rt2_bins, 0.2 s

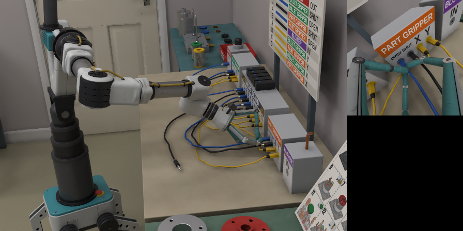R 563 -702 41, 69 -53 -49, -66 -20 -72, 4, tips 0 2 158, 11 5 169, -10 7 169. Base. Camera -253 -1905 877, 33 83 -45, 91 -40 -6

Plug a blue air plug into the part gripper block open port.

0 128 128 128 128 128 128 255 128 117 135 140 135 138 115 135 138 128 128 128
